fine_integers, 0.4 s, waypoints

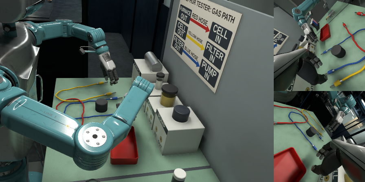R 539 -63 80, 17 4 -98, -10 99 2, 32, tips 15 23 124, 21 70 126, 4 70 126. L 474 183 108, 15 8 -98, -46 89 0, 33, tips 15 -23 124, 21 -71 126, 4 -71 125. Base. Camera 325 -806 656, 25 82 -51, 97 -22 11
53889,-6296,8030,-1475,29662,460,3176,1503,2342,12440,2068,7033,12567,435,7003,12567,47436,18273,10758,-6984,28869,670,3339,1548,-2268,12422,2099,-7093,12550,423,-7121,12532,0,0,0

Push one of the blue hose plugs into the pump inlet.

51888,2200,7252,-840,29788,848,3238,1485,2282,12466,2064,7040,12565,438,7019,12570,47432,18278,10767,-6984,28868,664,3351,1544,-2289,12422,2097,-7114,12554,423,-7115,12535,-19,19,0
